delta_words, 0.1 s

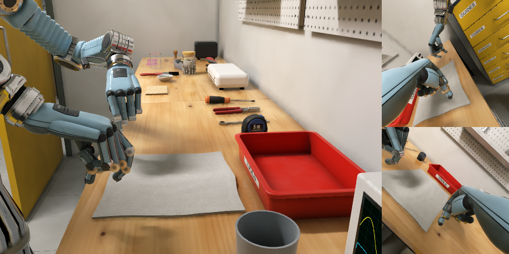R -155 275 546, 0 100 0, 97 0 25, 10, tips 18 64 127, 16 110 127, 7 70 82, -9 63 71, -21 61 63. L -178 274 793, 1 100 0, -22 0 98, 11, tips 17 -63 127, 16 -110 127, 7 -70 82, -9 -63 72, -20 -60 63. Camera 1215, 0 33 95, 100 1 0

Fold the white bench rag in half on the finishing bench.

R down 13 away 10 ccw 5 close 3t499503499i501501500m500499500r500500501l501500500 L left 11 down 14 near 6 cw 3 close 3t499496499i500501500m500501500r499500500l501500500
